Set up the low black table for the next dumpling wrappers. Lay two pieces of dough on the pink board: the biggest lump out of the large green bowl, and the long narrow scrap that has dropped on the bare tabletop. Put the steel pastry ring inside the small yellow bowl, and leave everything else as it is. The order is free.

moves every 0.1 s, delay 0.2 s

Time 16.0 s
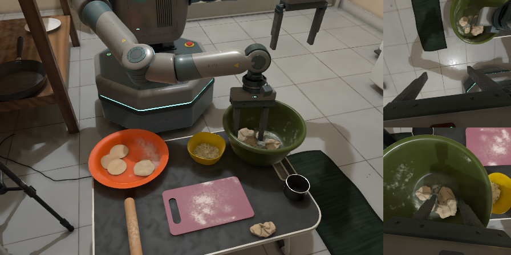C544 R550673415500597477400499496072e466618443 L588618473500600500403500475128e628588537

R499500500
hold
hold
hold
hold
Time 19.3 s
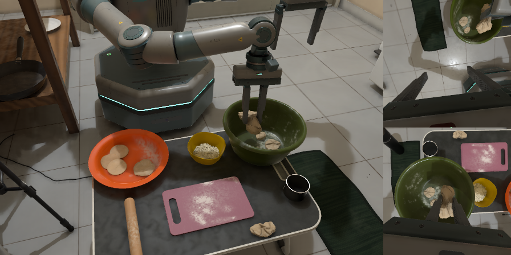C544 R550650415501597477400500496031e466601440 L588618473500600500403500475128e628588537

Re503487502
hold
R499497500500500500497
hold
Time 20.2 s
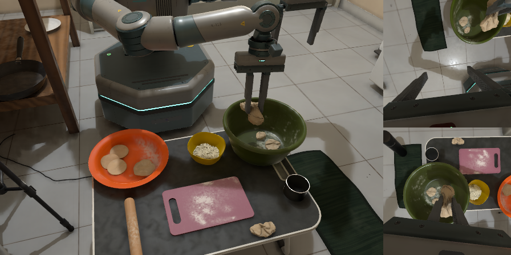C544 R550642415501597478400500496027e467591440 L588618473500600500403500475128e628588537

R482492472500494499500
R474490458500491499500
R467490446500488500500
R463494440500487500497
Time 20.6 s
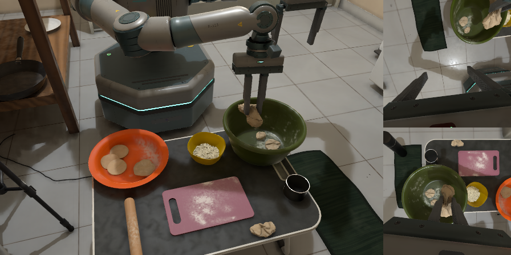C544 R548641412502597478400500493025e464591439 L588618473500600500403500475128e628588537

R461500438500486500500
R460506438500486500500e467503484
R460514439499486500500e470506485
R461522440499487500497e473511488
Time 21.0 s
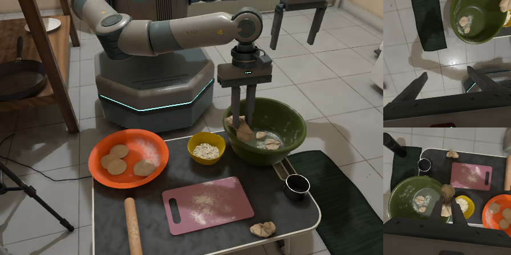C544 R537639394505598478402500480024e454591433 L588618473500600500403500475128e628588537

R464531444499488500500e479516491
R466538447499489500500
R468544450499489500500 L500499501
R470546453499490500500
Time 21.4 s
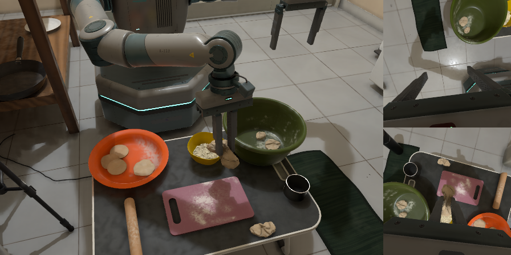C544 R524646375508598479406500465023e444593429 L588618473500600500403500475128e628588538

R475548461499491500497
R481548471499493500500
R489541483
R495532492
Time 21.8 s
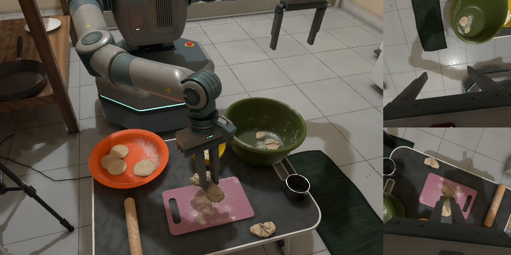C544 R514661360510598480411500455022e442600428 L588618473500600500403500475128e628588538

R498518498
hold
R499503501
L499499500
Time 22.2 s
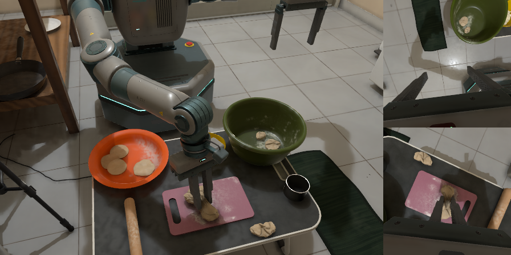C544 R511672356511597480413500451022e443606429 L588618473500600500403500475128e628588538

hold
hold
R499501501501500500534
hold
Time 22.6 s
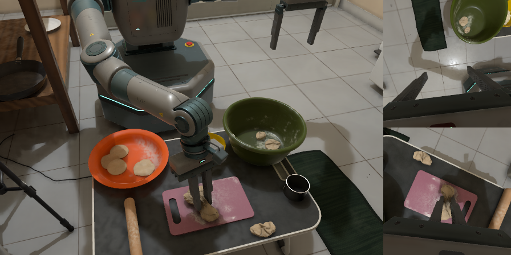C544 R511673356511597480413500451022e443607429 L588618473500600500403500475128e628588538

hold
hold
hold
hold
R500491501 L497500494499500500500e499496497
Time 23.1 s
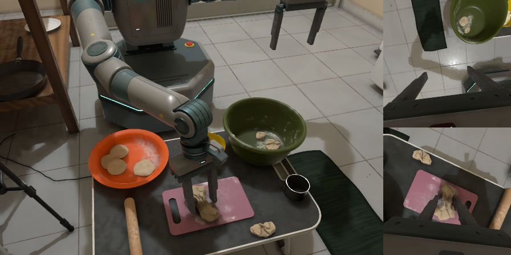C544 R511673356511598481413500451056e443607429 L588618473500600500403500475128e628588538

R500481501 L495502485498499499460e498491493
R499463501 L491505468496498499460e495484483
R496448499 L487507454494498498460e493480476
R485439495 L484509441493497498490e490483465
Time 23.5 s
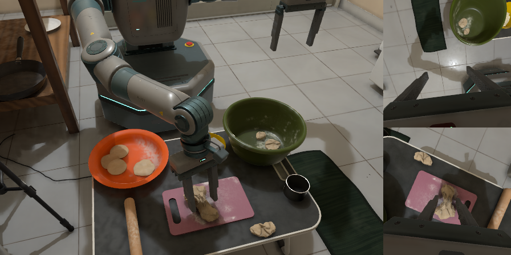C544 R511670356511598481413500451056e443606429 L588619470500600499403500474107e628587537

R471440489 L483510433491497497500e487488457
R455450483 L481511429491497497500
R444460479 L481511428490497497500
R437468476e456484489 L481513428490497497500
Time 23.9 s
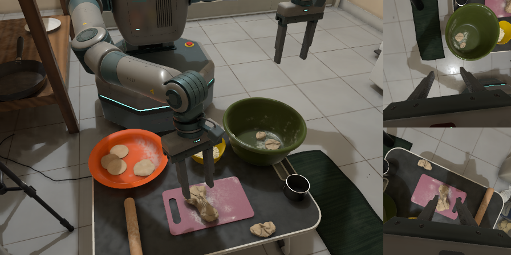C544 R506652354511597480413500451056e440597427 L582622452502600492404500471082e625581527

R435472475e458485491 L481514429490497497500
R436473475e462484494 L481517429491496496500
R440476476 L481518429491496496500
R451479480 L482519429491496496500
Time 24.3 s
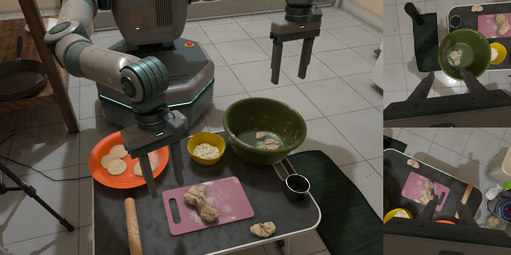C544 R486642347511597480413500451056e426591424 L576626429505598483405499468082e618581512

R464484486 L482519430490497496500
R479490493 L482521431490497496500
L483522432490497496500
L482523432491497497500
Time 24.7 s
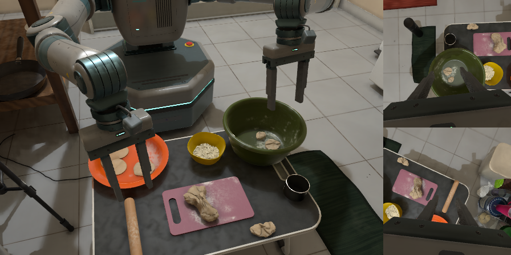C544 R471636341511598481413500451056e417587423 L570633407510596475407500464082e609583496

L482523432491497497500
L482524432491497496500
L482525433491497496500
L482526433491497496500
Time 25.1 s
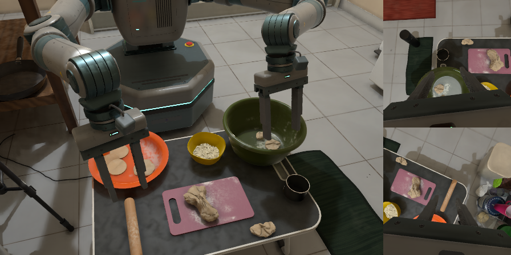C544 R469635341511598481413500451056e416586423 L563640386514593467408500461082e598588483

L483528434491497496500
L483529435491497496500
L484530437491497495500e442519465
L484529439491497496500
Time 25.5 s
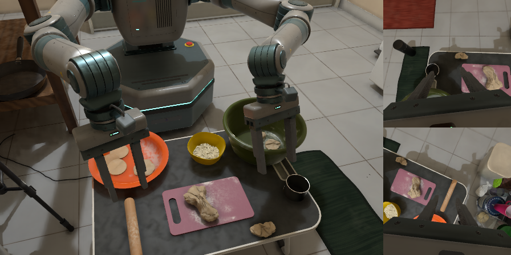C544 R469635341511598481413500451056e416586423 L557649364518590459409500458082e583593470

L485526443492497496500
L488520454493497497500
L491514467495498497500
L495507481
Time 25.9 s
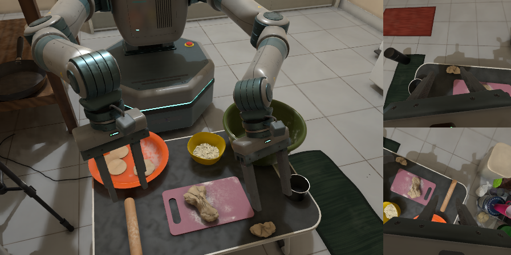C544 R469635341511598481413500451056e416587423 L552658345523585453411500455082e563599460

R500499501
hold
hold
L500500501
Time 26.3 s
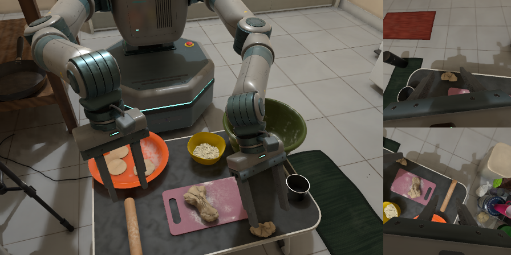C544 R469635341511598481413500451056e416586423 L550661338525583451411500454082e550601455

hold
hold
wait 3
L500506501500501500500
L500515501500502500500
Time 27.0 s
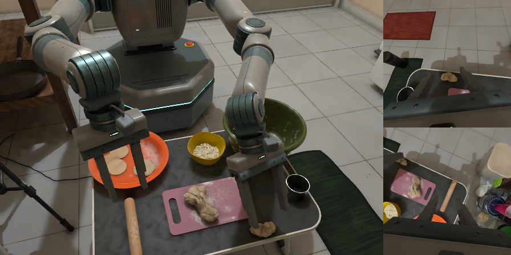C544 R469635341511598481413500451056e416587423 L550661338526583451411500454082e550601455

L501529501500504500500
L501539500499505500500
L501538500
L500531501
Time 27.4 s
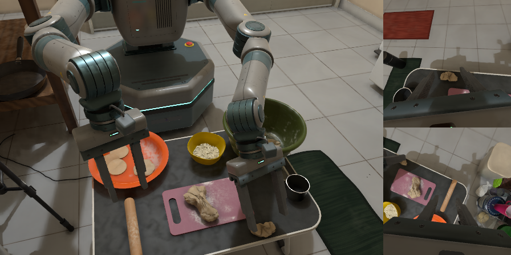C544 R469635341511598481413500451056e416587423 L550667338524583450410500456082e550604456

L500517501
L500508501
hold
hold
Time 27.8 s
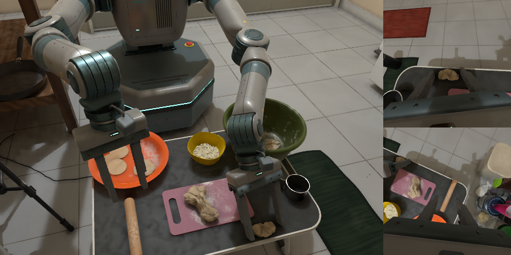C544 R469636341511598481413500451056e416586423 L550676338523583449409500458082e550610456

hold
L499499501500500500460
L499499501500500500460
L500499501500500500460
hold
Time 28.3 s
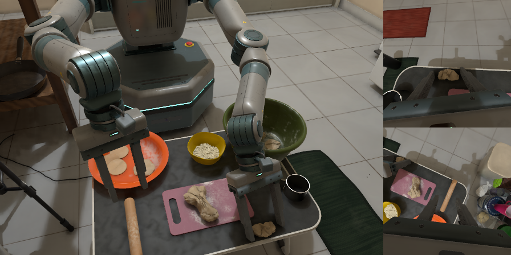C544 R469635341511598481413500451056e416586423 L550677338523583449409500458081e549611456

L501499502500500500497
hold
hold
hold
